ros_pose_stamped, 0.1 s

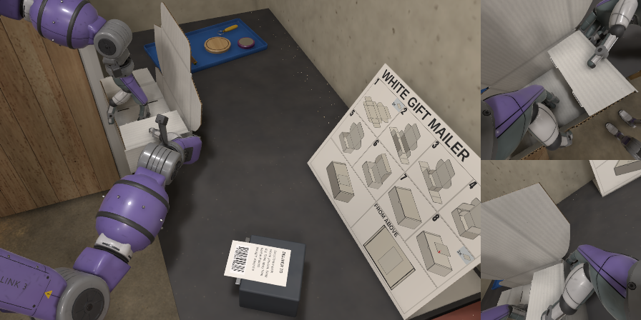R 532 66 885, 4 92 -38, 86 -22 -45, 64, tips 19 -6 124, 15 101 124, 6 44 73, -10 40 65. L 448 203 872, -61 6 -79, -78 14 62, 70, tips 20 -24 122, 21 -111 122, 5 -106 125, -11 -113 119. Base. Camera 242 -648 1615, 38 56 -74, 82 -57 0
right_pose: {position: {x: 0.5324, y: 0.0662, z: 0.8846}, orientation: {x: -0.725, y: -0.406, z: -0.291, w: 0.474}}
right_gripper: {position: 0.0637}
right_thumb: {thumb_x: 0.0185, thumb_y: -0.0062, thumb_z: 0.1238}
right_index: {index_x: 0.0146, index_y: 0.1011, index_z: 0.1244}
right_middle: {middle_x: 0.0061, middle_y: 0.0439, middle_z: 0.0728}
right_ring: {ring_x: -0.0101, ring_y: 0.0405, ring_z: 0.0651}
left_pose: {position: {x: 0.4479, y: 0.2026, z: 0.8724}, orientation: {x: 0.613, y: -0.720, z: -0.236, w: 0.226}}
left_gripper: {position: 0.0695}
left_thumb: {thumb_x: 0.0199, thumb_y: -0.0242, thumb_z: 0.1223}
left_index: {index_x: 0.0208, index_y: -0.1111, index_z: 0.1220}
left_middle: {middle_x: 0.0048, middle_y: -0.1063, middle_z: 0.1251}
left_ring: {ring_x: -0.0109, ring_y: -0.1126, ring_z: 0.1193}
base: {forward: 0.0000, left: 0.0000, turn_left: 0.000}

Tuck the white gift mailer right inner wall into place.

right_pose: {position: {x: 0.5372, y: 0.0680, z: 0.8791}, orientation: {x: -0.724, y: -0.414, z: -0.300, w: 0.463}}
right_gripper: {position: 0.0487}
right_thumb: {thumb_x: 0.0142, thumb_y: -0.0021, thumb_z: 0.1244}
right_index: {index_x: 0.0147, index_y: 0.0968, index_z: 0.1255}
right_middle: {middle_x: 0.0061, middle_y: 0.0439, middle_z: 0.0721}
right_ring: {ring_x: -0.0101, ring_y: 0.0405, ring_z: 0.0652}
left_pose: {position: {x: 0.4432, y: 0.2052, z: 0.8590}, orientation: {x: 0.604, y: -0.711, z: -0.256, w: 0.253}}
left_gripper: {position: 0.0710}
left_thumb: {thumb_x: 0.0204, thumb_y: -0.0311, thumb_z: 0.1209}
left_index: {index_x: 0.0208, index_y: -0.1122, index_z: 0.1217}
left_middle: {middle_x: 0.0048, middle_y: -0.1233, middle_z: 0.1216}
left_ring: {ring_x: -0.0115, ring_y: -0.1167, ring_z: 0.1183}
base: {forward: -0.0001, left: 0.0002, turn_left: 0.000}
